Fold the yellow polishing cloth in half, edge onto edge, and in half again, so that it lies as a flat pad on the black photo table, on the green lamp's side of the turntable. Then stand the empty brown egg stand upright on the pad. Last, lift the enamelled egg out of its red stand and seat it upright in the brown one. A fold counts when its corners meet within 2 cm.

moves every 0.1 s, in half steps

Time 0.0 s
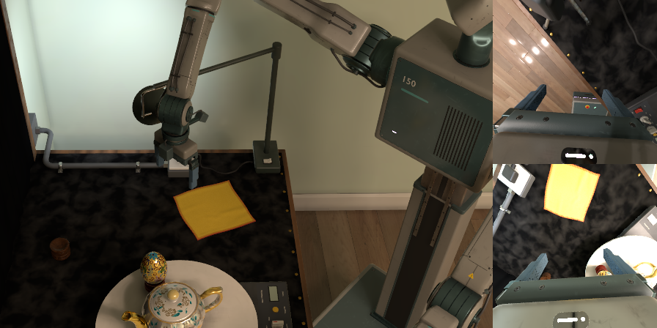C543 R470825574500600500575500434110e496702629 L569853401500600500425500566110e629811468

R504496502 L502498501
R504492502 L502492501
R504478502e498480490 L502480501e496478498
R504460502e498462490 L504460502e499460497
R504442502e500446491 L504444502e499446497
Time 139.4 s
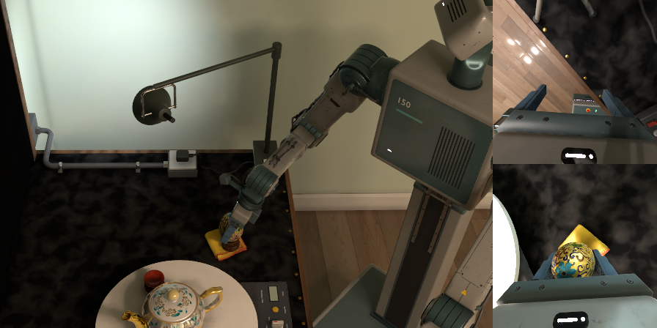C543 R506875569462593496530516594068e566844649 L569868401500600500425500566110e629826468

hold
hold
R502498501
hold
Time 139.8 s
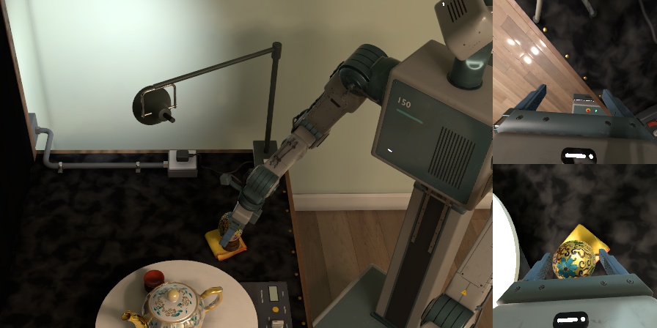C543 R506875568462592496530517594092e567844649 L569868401500600500425500566110e629826468

hold
hold
hold
hold
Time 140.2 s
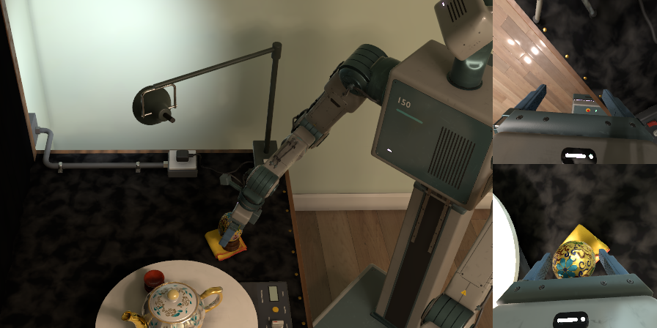C543 R506875568462592496530517594092e567844649 L569868401500600500425500566110e629826468

hold
hold
R513472501
R522446504
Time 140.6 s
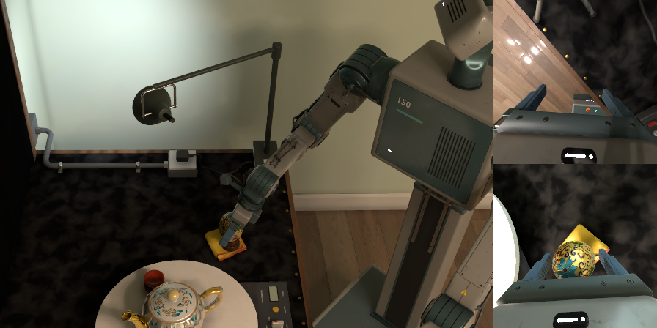C543 R506875568462592496530517594092e567844650 L569868401500600500425500566110e629826468

R530426503
R534424502
R541430492
R553440480
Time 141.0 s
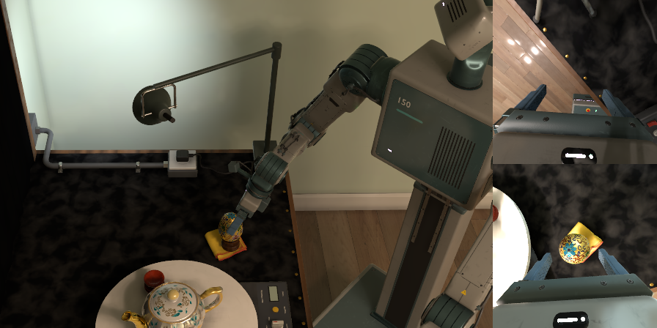C543 R512862569462592496530517594092e565844649 L569868401500600500425500566110e629826468

R567458460
R577472443
R583484435
R580486436
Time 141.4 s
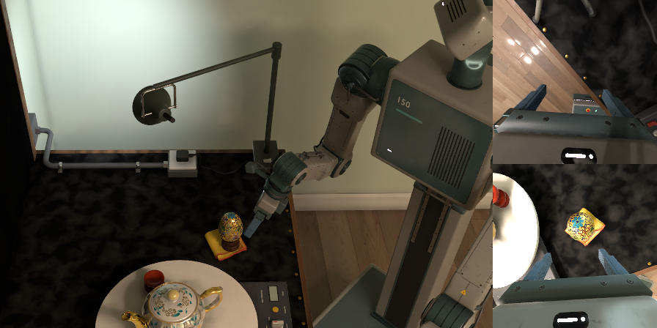C543 R524856560462592495530517594092e588855625 L569868401500600500425500566110e629826468

R558490456
hold
R507498499
hold
